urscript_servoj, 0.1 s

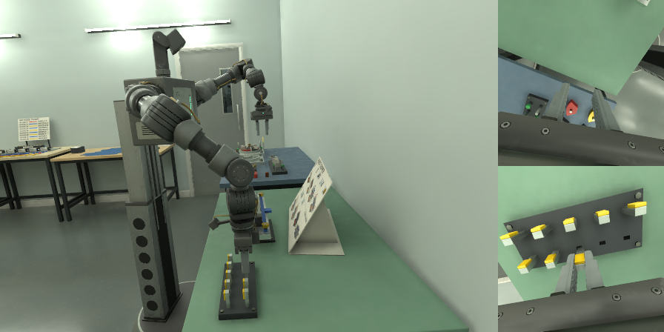R joints 81 55 -125 73 -47 6 -78, 483 -541 73, 0 0 -100, -18 98 0, 13. L joints 121 38 -119 123 -70 15 -78, 452 268 361, 0 0 -100, -93 -36 0, 36. Torso joints 882. Base. Camera 645 -1278 552, -17 96 -23, 98 16 -6
servoj([1.4093, 0.9580, -2.1802, 1.2779, -0.8290, 0.1072, -1.3575]) # right
rq_move(225) # right
servoj([2.1077, 0.6654, -2.0798, 2.1453, -1.2144, 0.2628, -1.3570]) # left
rq_move(171) # left
set_torso([0.882])
set_base([0.000, 0.000, 0.0000])

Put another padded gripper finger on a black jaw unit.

servoj([1.4989, 1.0194, -2.1542, 1.4954, -0.9256, 0.0106, -1.2583]) # right
rq_move(255) # right
servoj([2.1080, 0.6667, -2.0800, 2.1460, -1.2144, 0.2624, -1.3575]) # left
